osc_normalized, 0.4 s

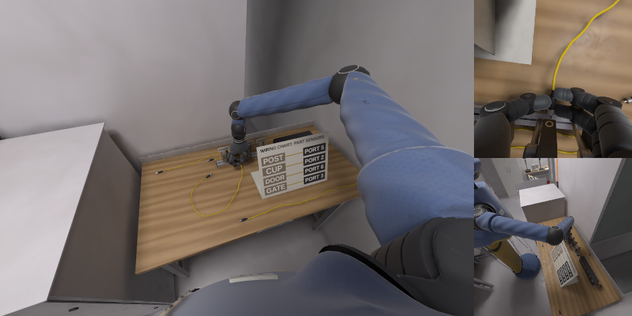R 771 -210 57, -5 -1 -100, -10 99 0, 3, tips 0 -15 158, 15 10 160, -15 13 160. Base. Head -15 48. Camera 135 -27 849, 64 -17 -75, -26 -97 0

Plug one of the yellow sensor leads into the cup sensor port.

[0.061, 0.008, 0.002, 0.008, 0.006, -0.010, 1.00, 0.000, 0.000, 0.000, 0.000, 0.000, 0.000, 0.000, 0.000, 0.000, 0.000, 0.000, 0.000, 0.000, 0.000]
